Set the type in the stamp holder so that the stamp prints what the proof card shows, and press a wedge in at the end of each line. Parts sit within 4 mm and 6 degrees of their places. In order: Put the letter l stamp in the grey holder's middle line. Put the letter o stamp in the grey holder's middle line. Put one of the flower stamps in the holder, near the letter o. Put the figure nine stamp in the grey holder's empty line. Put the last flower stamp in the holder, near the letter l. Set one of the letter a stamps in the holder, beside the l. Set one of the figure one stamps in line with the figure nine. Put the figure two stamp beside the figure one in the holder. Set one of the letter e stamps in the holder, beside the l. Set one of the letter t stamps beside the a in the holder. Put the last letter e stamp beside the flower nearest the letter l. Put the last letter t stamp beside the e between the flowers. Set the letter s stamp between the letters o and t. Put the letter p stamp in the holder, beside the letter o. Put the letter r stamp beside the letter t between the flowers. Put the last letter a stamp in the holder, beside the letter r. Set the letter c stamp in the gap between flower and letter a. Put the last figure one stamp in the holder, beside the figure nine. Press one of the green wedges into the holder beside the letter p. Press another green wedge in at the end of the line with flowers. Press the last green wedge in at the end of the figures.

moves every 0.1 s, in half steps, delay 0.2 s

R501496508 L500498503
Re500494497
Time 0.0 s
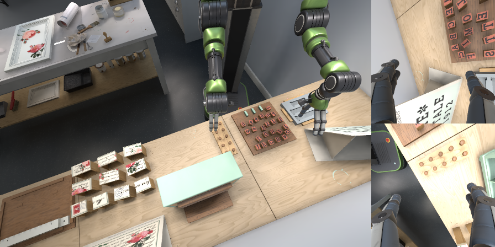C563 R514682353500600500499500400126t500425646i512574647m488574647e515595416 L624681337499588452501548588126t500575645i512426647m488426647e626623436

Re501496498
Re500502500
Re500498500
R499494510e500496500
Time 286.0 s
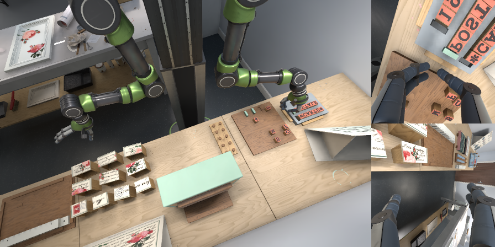C563 R341676324433565463443424469126t500425646i512574647m488574647e442646380 L621717380498600503569504427026t500522645i512480646m488478646e523647389

L358502511500516500500i500497500
L362504512500514500500
L375508512500514500500
L399512511500512503500
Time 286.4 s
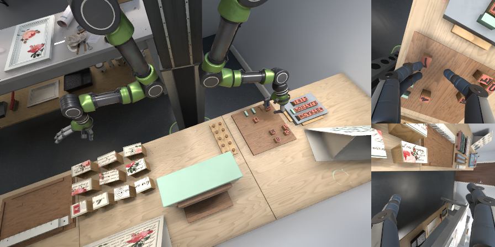C563 R341676324433565463443424469126t500425646i512574647m488574647e442646380 L598718382497600503562504422041t500530646i512472647m488471646e503641386

L421518509
L451518508500506503500
L474516506
L489510504500502500500
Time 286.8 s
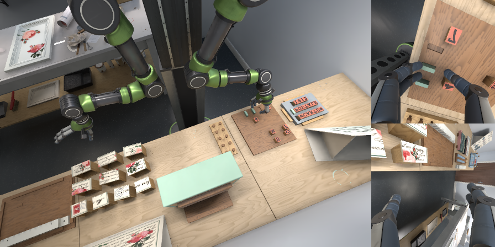C563 R341676324433565463443424469126t500425646i512574647m488574647e442646380 L582720383497600503557505418041t500530646i512471647m488471646e493636381

hold
hold
hold
hold
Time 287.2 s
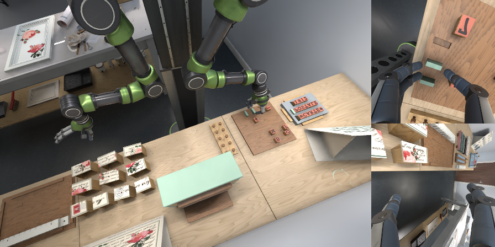C563 R341676324433565463443424469126t500425646i512574647m488574647e442646380 L580721384497600504556505417041t500530646i512471647m488471646e493636380

hold
L504502501
hold
hold
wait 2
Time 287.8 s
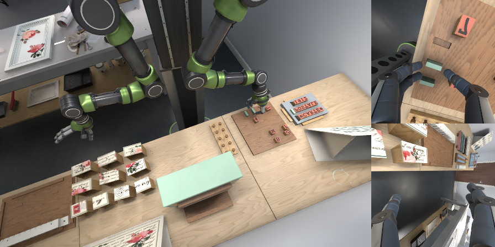C563 R341676324433565463443424469126t500425646i512574647m488574647e442646380 L580721384497600504556505417041t500530646i512471647m488471646e493636380

L500506500
L500512500
L503520500498500499500
L503522500
L502520501
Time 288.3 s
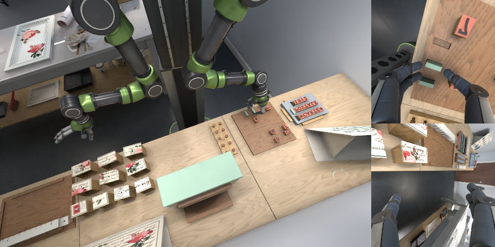C563 R341676324433565463443424469126t500425646i512574647m488574647e442646380 L580723384497600504556505417041t500530646i512471647m488471646e493636380

L500516500
hold
hold
L500502503
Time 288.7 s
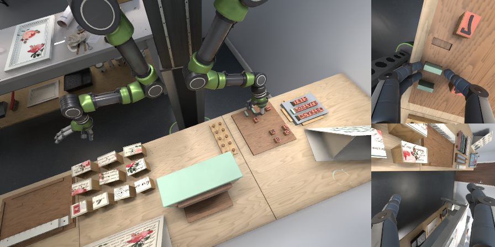C563 R341676324433565463443424469126t500425646i512574647m488574647e442646380 L580726384498600503556504417041t500530646i512471647m488471646e494637380

hold
Lt500495500i500505500m500504500
hold
Lt500495500i500505500m500504500
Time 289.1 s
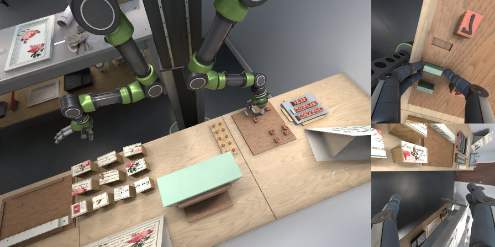C563 R341676324433565463443424469126t500425646i512574647m488574647e442646380 L580726384498600503556504417040t500529646i512472647m488472646e494637380

Lt500495500i500505500m500504500
Lt500495500i500505500m500504500
Lt500500499i500501500m500504501
Lt500498499i500503499m500501500
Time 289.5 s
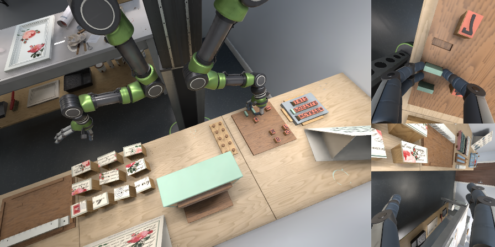C563 R341676324433565463443424469126t500425646i512574647m488574647e442646380 L580726384498600503556504417031t500524646i512476647m488476646e494637380

Lt500494498i500506498m500502499
Lt500490497i500508497m500504498
hold
Lt500492498i500510497
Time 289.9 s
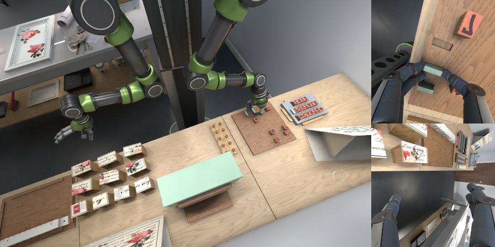C563 R341676324433565463443424469126t500425646i512574647m488574647e442646380 L580726384498600503556504417028t500523645i512476647m488479646e494637380

hold
L500498500
L500490500
L500480500
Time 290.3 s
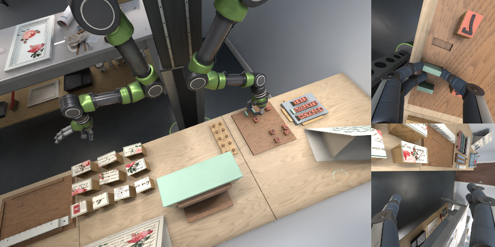C563 R341676324433565463443424469126t500425646i512574647m488574647e442646380 L580726384498600503556504417026t500522645i512475647m488482645e494637380

L500466500
L502454501
L504448501
L511450499
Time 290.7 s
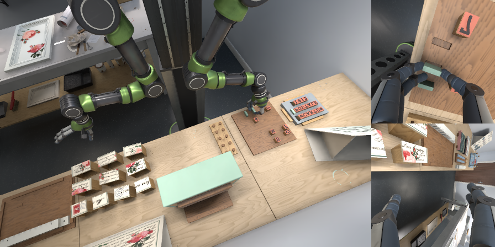C563 R341676324433565463443424469126t500425646i512574647m488574647e442646380 L580723384498600503556504417026t500522645i512475647m488482645e493636380

L529462493
L551476486502500501500
L582488478
L605494471
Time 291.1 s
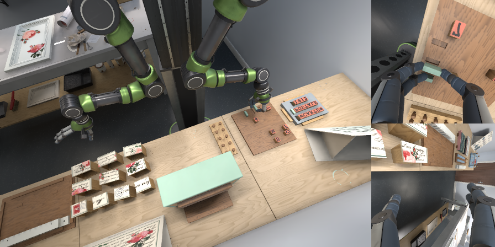C563 R341676324433565463443424469126t500425646i512574647m488574647e442646380 L583715383498600503556504417026t500522645i512475647m488482645e493636382

L622496464
L630498461503498500500
L634500459
L636500460
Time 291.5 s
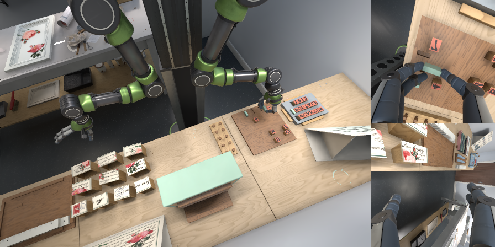C563 R341676324433565463443424469126t500425646i512574647m488574647e442646380 L598714378497600504556505418026t500522645i512475647m488482645e508643389

L634500462
L633500463500498500500
L622506467
L608512471503498500500
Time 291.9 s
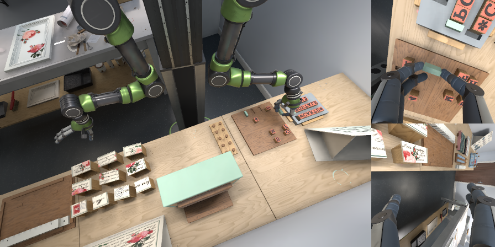C563 R341676324433565463443424469126t500425646i512574647m488574647e442646380 L620715372497600506557506418025t500522645i512475647m488482645e529647390

L580518476
L555520484
L531520492
L514516499
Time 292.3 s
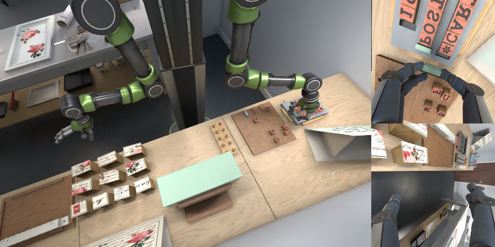C563 R342676324433565463443424469126t500425646i512574647m488574647e442646380 L638717367496600507558508419025t500522645i512475647m488482645e545647388

L504510501
hold
hold
hold
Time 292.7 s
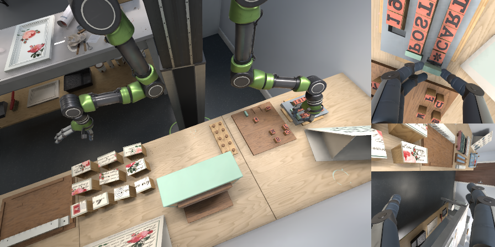C563 R341676324433565463443424469126t500425646i512574647m488574647e442646380 L640719367496600507558508419025t500522645i512475647m488482645e547647388

hold
hold
L497498500
hold
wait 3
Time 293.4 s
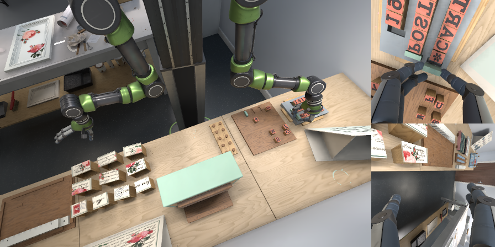C563 R341676324433565463443424469126t500425646i512574647m488574647e442646380 L639719367497600507558507419025t500522645i512475647m488482645e547647388

L503500500504498501500
L506502500509498502500t500494499i500512497
L507502498513498503500
L508504499513498503500
hold
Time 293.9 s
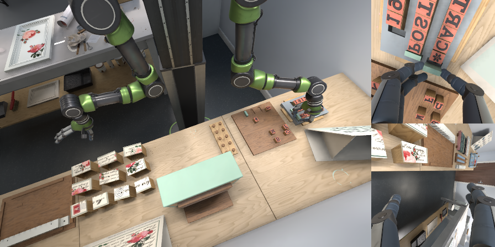C563 R341676324433565463443424469126t500425646i512574647m488574647e442646380 L640720367495599511559512420026t500522645i512476647m488482645e549647388

L504504501
L502504501
L502504501
hold
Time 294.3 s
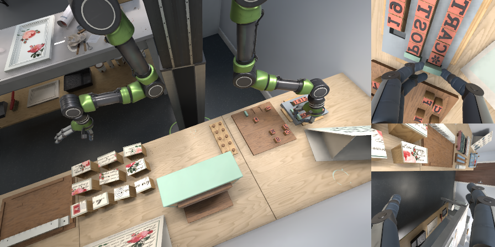C563 R341676324433565463443424469126t500425646i512574647m488574647e442646380 L641721366494599514559515421026t500522645i512476647m488482645e550647387

L501502498
L501502498
L503502497
L503502500
